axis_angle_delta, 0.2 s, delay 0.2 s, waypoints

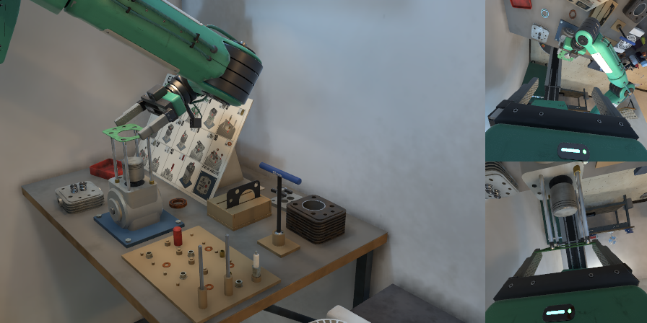R 409 -93 235, -88 21 -41, -23 -97 -1, 103. L 604 -61 558, -55 -7 -83, -1 -100 9, 110. Base. Camera -347 -987 610, 74 56 -38, 60 -80 -1

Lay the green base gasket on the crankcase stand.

right position: -0.1 0.0 -0.6; rotation: -0.66 -0.40 -0.63 0.8; gripper: 10.1
left position: 0.0 0.0 0.0; rotation: 0.81 0.58 -0.10 0.2
base: 0.1 0.0 0.0
